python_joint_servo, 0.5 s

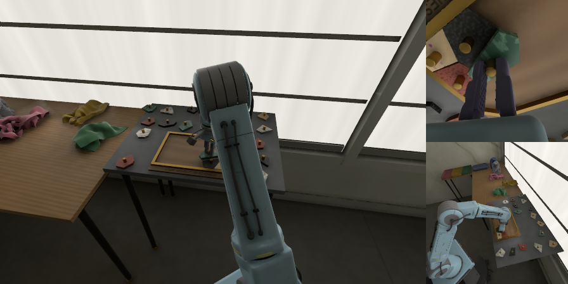R joints 5 36 -15 95 -1 66 11, 566 -111 893, -8 12 -99, 83 56 0, 12. Torso joints 448. Base. Head -27 40. Camera 15 146 1446, 68 -35 -64, -45 -89 0
arm.servo_j([0.079, 0.637, -0.257, 1.664, -0.022, 1.159, 0.186])
arm.gripper.move(0.012)
torso.move(0.448)
base.move(0.000, 0.000, 0.000)
head.move(-0.470, 0.698)

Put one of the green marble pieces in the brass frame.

arm.servo_j([0.082, 0.648, -0.256, 1.652, -0.021, 1.160, 0.186])
arm.gripper.move(0.007)
